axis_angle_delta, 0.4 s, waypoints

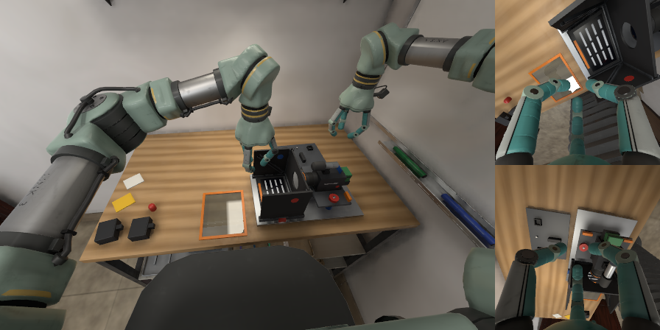R 570 -372 990, 0 0 -100, -94 34 0, 40, tips 0 -28 147, 24 14 147, -24 14 147. L 461 -66 979, 0 -3 -100, 0 -100 3, 28, tips 0 23 146, 18 -11 146, -18 -11 146. Base. Head -6 46. Camera 107 -10 1341, 69 -7 -72, -10 -100 0

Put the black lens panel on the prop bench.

right position: 0.0 0.0 0.0; gripper: 4.0; index: 0.0 0.0 0.0; middle: 0.0 0.0 0.0
left position: 0.8 -12.5 0.7; rotation: 0.99 -0.10 -0.01 1.6; gripper: 3.0; thumb: 0.0 0.0 0.0; index: 0.2 -0.1 0.0; middle: -0.1 -0.1 0.0
base: 0.0 0.0 0.0
